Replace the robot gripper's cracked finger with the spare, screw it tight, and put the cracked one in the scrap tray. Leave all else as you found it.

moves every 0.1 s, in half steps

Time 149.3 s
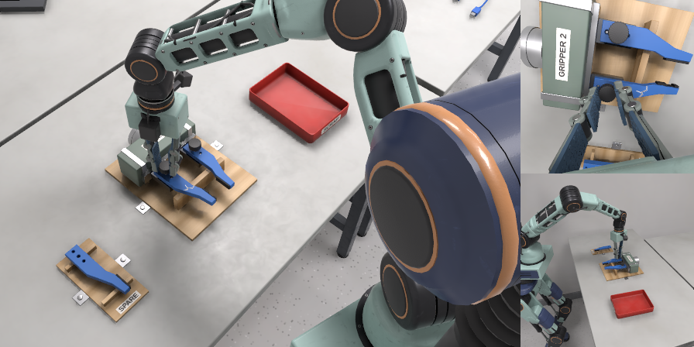C554 R463726420500600500599500483024e540618400

R500500500502398499500
R500502500500396500500e517528527
R500502500500396500500
R500500500500402500500
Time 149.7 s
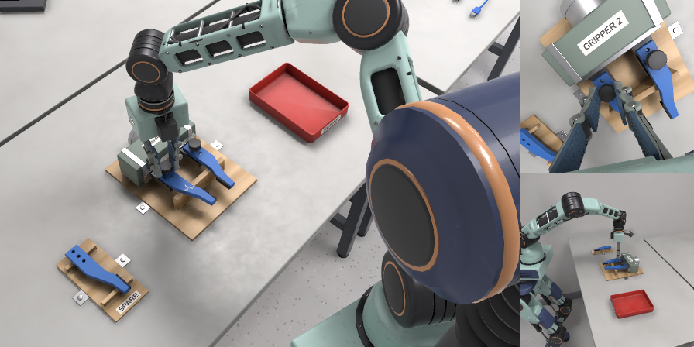C554 R463727420500600501582499557024e543623405

R500500500500416500500
R500498500500434500500
R501494502500454500500
R501492502500472500500
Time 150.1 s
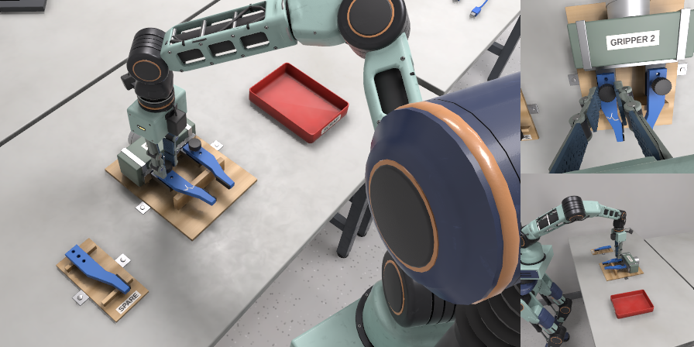C554 R463726420499600501549499587024e545626407

Re503508505
hold
hold
R500500500500500500500
R499498498
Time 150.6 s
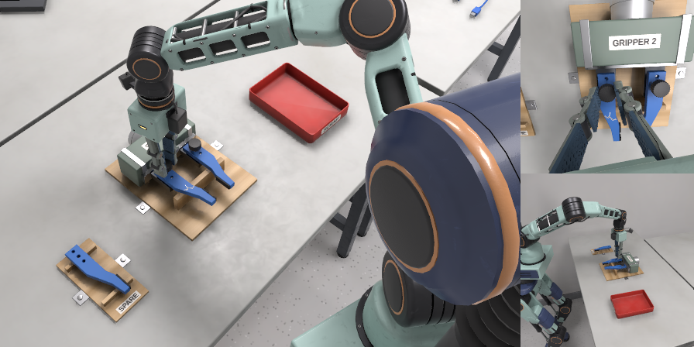C554 R463725420500600501547499589024e546627408

R499492498
R499482498
R500472500
R497464495
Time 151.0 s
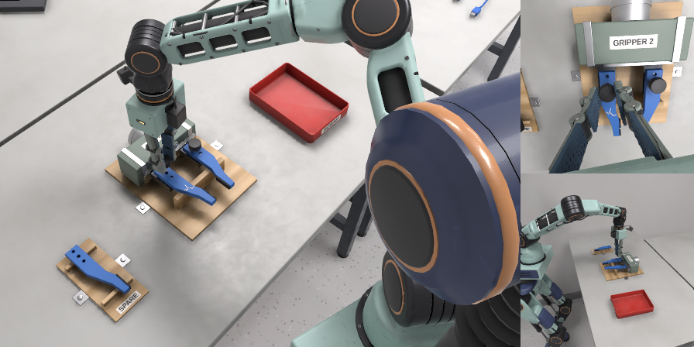C554 R463721420499600501547499588024e546625407

R490460485
R479466470499502498500
R463480455499506498500
R455496446500508500500
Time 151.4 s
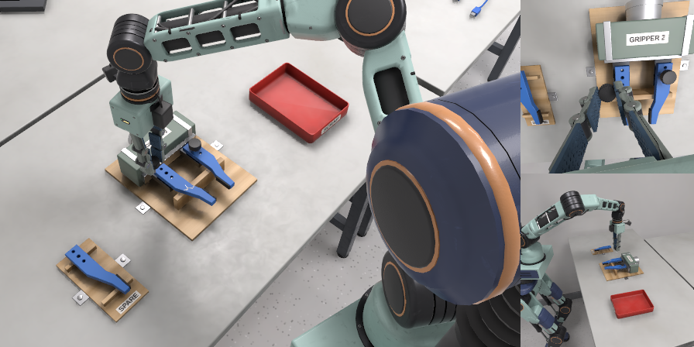C554 R457715412500600501549499587024e543622404

R452504441500508500500
R450504437500508500500
R448502438501510502500e453506485
R448504438501510502500
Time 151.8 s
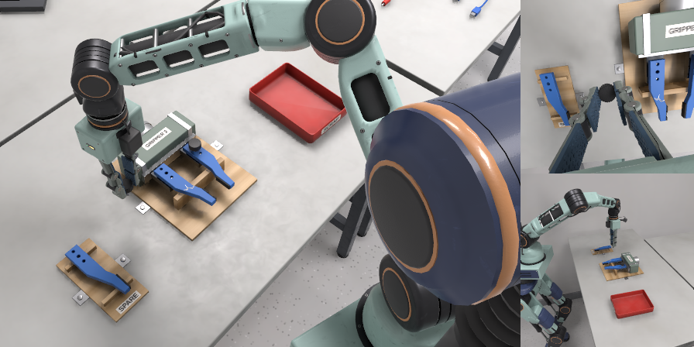C554 R446716399500600501555499583024e532622400

R448506443500510500500
R448504443500508500500
R448502443499508503500
R450502442499508503500
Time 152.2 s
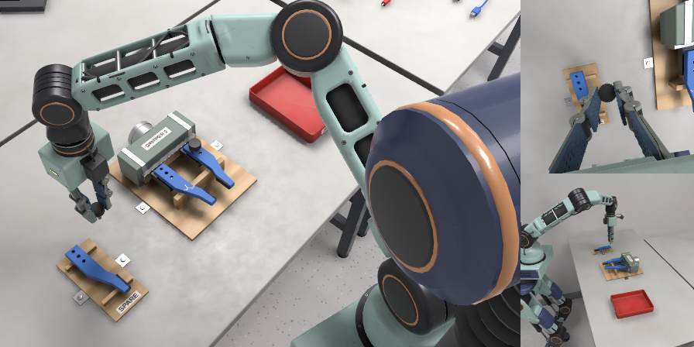C554 R435716386500600501561499580024e521624395

R453502443500510500500
R460510448500508500500
R468524456501506502500
R478532473
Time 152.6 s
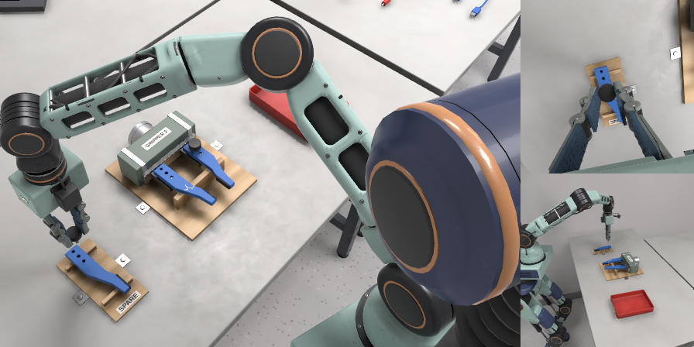C554 R427720376500600501565499576024e511627389

R490534489
R499530498e493520508
R500520500
R500510500
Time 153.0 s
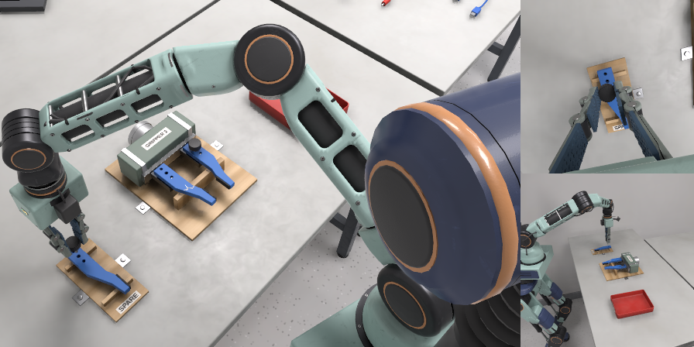C554 R426726375500600501565499576024e509630390

R500504500
hold
hold
hold
R501508502
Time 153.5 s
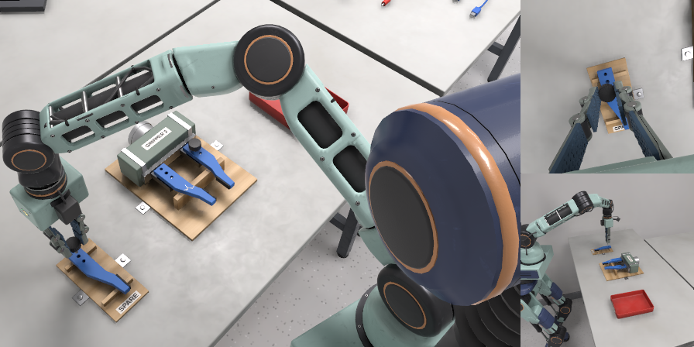C554 R426726375499600501565499576024e509631390

R499516503
R497520504
R497516504
R498510501
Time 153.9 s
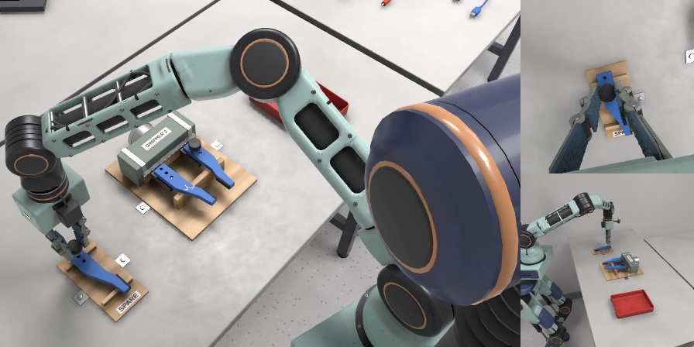C554 R425730376500600501565499576024e508633390

hold
hold
hold
R502500499
R504500498
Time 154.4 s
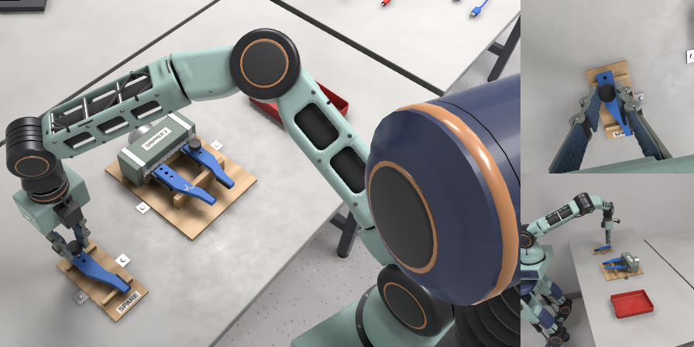C554 R426730375500600501565499576024e508633390

R504502500
R503506501
R500508500
R500510500
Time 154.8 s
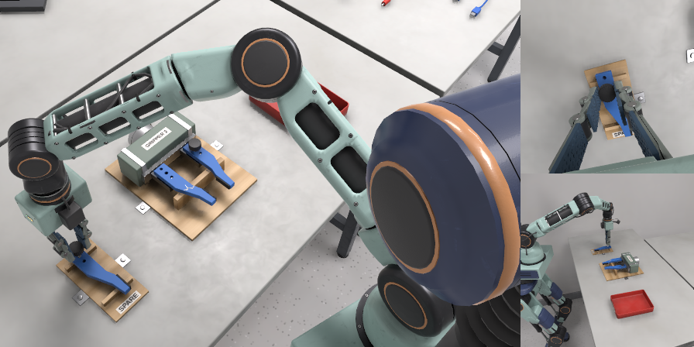C554 R426731375500600501565499576024e508633390

hold
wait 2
R500500500
hold
R500506500
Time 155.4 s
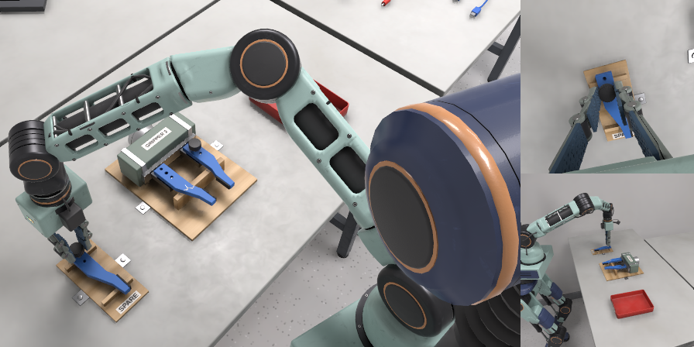C554 R426732375500600501565499576024e508633390

R498510501
R498514501
R500512500
R500510500
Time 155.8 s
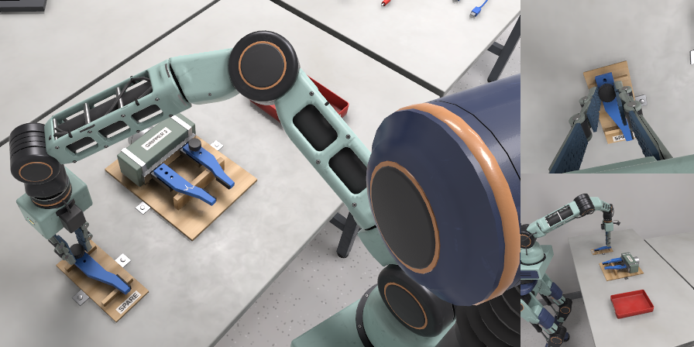C554 R426733375499600501565500576024e508634391

hold
R500510500499500498500
hold
hold
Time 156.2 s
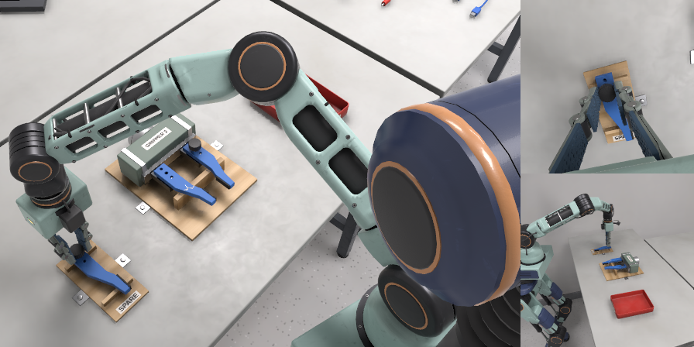C554 R426733375500600501565499576024e507634390

R500506500500500500520
R500502500
R500498500
hold
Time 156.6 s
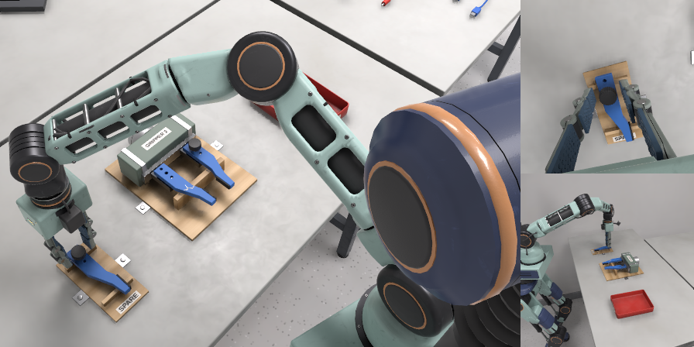C554 R426734376500600501565499576044e507634390

hold
hold
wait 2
R500494500
R500486500
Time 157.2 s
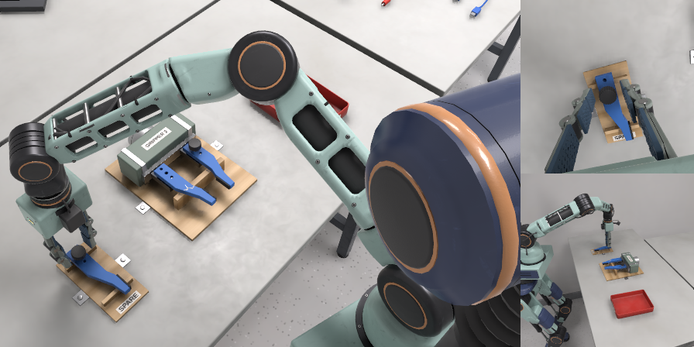C554 R426733375500600501565499576044e508634390

R500474500
R500464500
R504452505
R511448510
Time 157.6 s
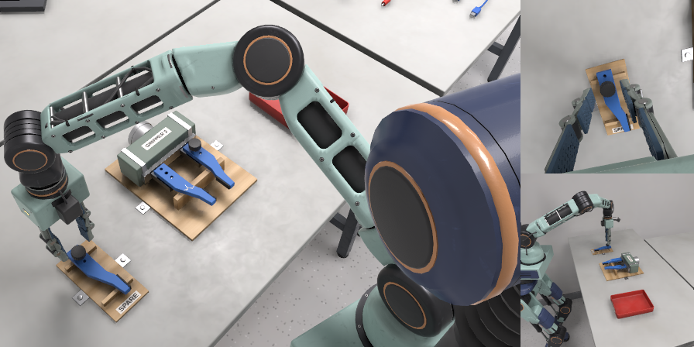C554 R426725376500600501565499576044e509630390

R531460527
R547478544e548480526
R557492555
R561500558
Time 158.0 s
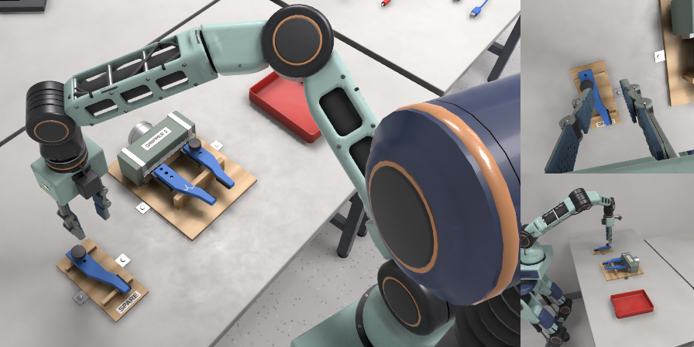C554 R435719384499600501565500576044e520625394

R562500557499500498500
R563496558
R563496558
R561496559e559492521
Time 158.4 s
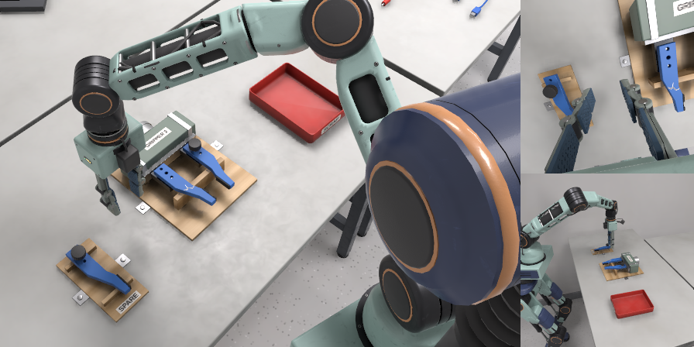C554 R449719397500600501565500576044e533621399

R562498561
R561502559
R560502556
R555506549
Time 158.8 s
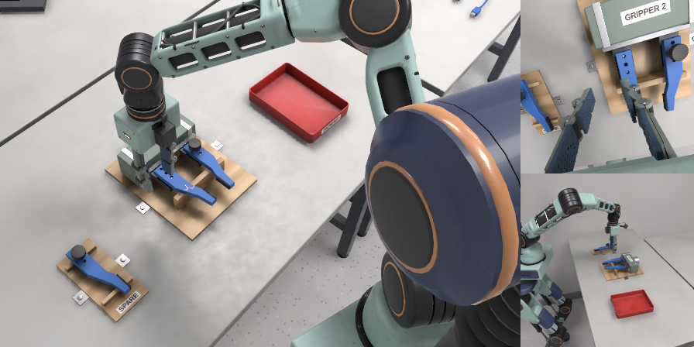C554 R462719410500600501565500576044e545619402

R540524537
R523544525
R508548512
R504542503
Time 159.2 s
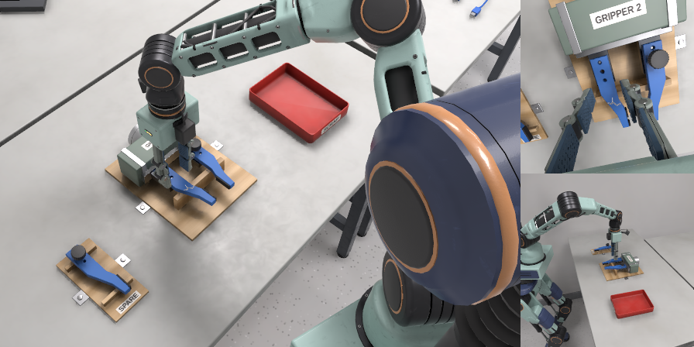C554 R468727416500600500565500576044e549622405

R499528498
R499516498
R500508500e501510506
hold
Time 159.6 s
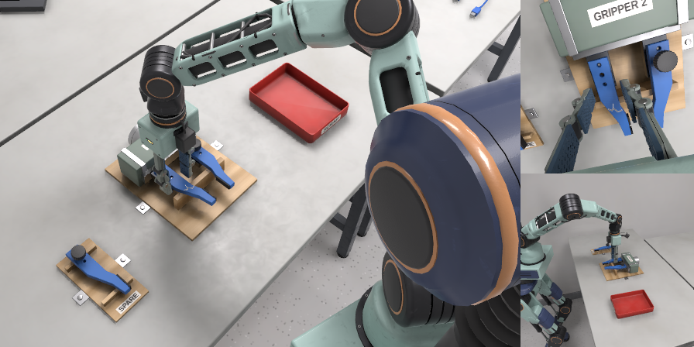C554 R468731415500600501565499576044e548624406

R500500500
hold
hold
hold
R500500500500500500473
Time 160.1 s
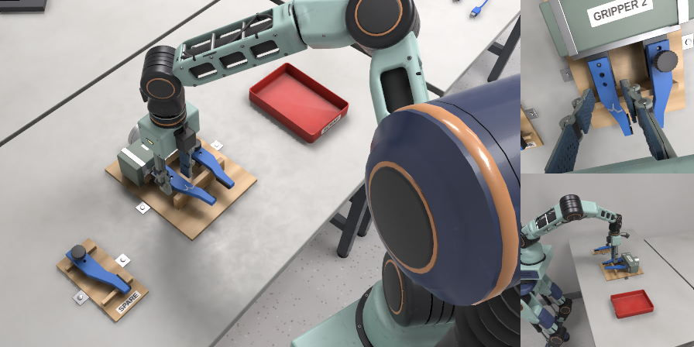C554 R468731415500600501565499576044e548625406

R500502500
hold
hold
hold
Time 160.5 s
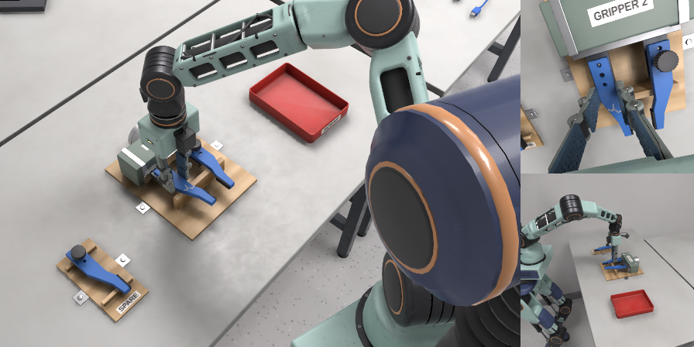C554 R468731415500600501565499576028e548625407

R500496500
R500492500
R498488501
R498486501
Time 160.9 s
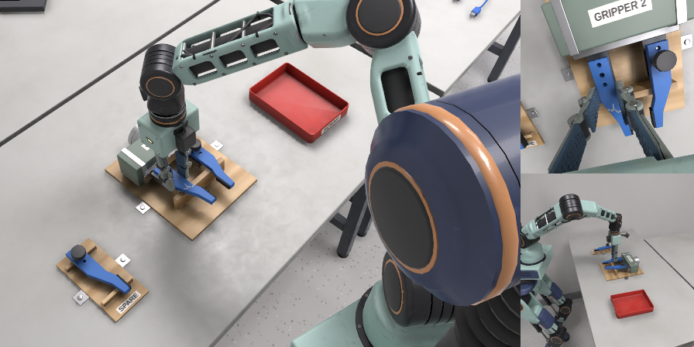C554 R468730415500600501565499576027e548624406

R501484502
R502484499
R500488500
R498490501
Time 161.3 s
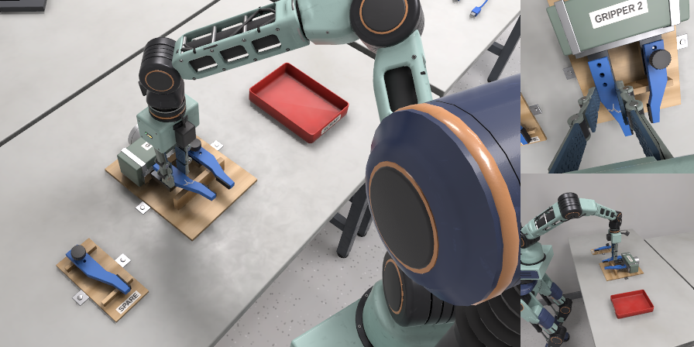C554 R468727415500600501565499576027e549622405

hold
hold
hold
R501492497
